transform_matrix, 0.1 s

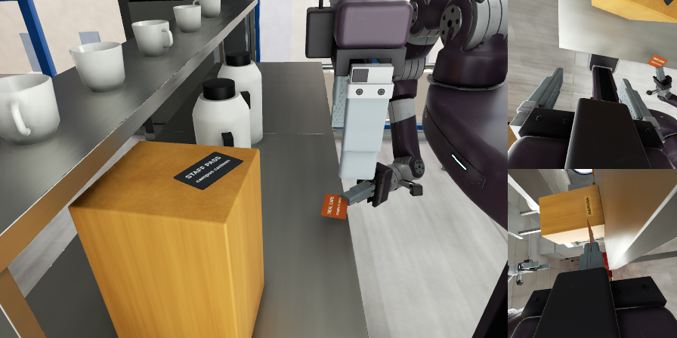R 253 -165 50, 76 65 -1, 0 0 -100, 0. L 326 216 394, 0 -1 -100, 0 -100 1, 94. Camera 376 530 546, 12 -85 -52, -99 -12 -4
right matrix: 0.653 -0.003 0.757 0.253 -0.757 -0.004 0.653 -0.165 0.001 -1.000 -0.005 0.050; gripper: 0.000
left matrix: 1.000 -0.001 0.001 0.326 -0.001 -1.000 -0.007 0.216 0.001 0.007 -1.000 0.394; gripper: 0.094

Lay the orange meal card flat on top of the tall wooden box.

right matrix: 0.666 0.001 0.746 0.288 -0.746 0.004 0.666 -0.158 -0.002 -1.000 0.003 0.092
left matrix: 1.000 -0.001 -0.001 0.327 -0.001 -1.000 0.000 0.216 -0.001 0.000 -1.000 0.394
